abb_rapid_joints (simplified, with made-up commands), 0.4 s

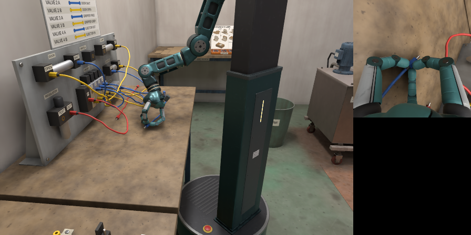R joints -60 11 61 31 -94 -15, 136 376 822, -32 58 -75, 59 74 33, 11, tips 0 -16 137, 9 5 134, -14 8 136. Torso joints 825. Base. Camera -689 864 1290, 71 -56 -42, -63 -78 -2
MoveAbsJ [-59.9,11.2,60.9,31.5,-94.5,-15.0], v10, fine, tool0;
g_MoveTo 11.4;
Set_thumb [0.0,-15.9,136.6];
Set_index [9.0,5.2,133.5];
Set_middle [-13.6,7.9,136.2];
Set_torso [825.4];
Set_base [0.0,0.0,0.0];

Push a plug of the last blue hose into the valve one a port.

MoveAbsJ [-59.8,12.3,57.1,31.3,-92.2,-16.4], v40, fine, tool0;
g_MoveTo 0.0;
Set_thumb [0.0,-12.1,134.4];
Set_index [9.1,4.8,133.6];
Set_middle [-8.8,4.9,133.2];
Set_base [-0.1,0.0,0.0];
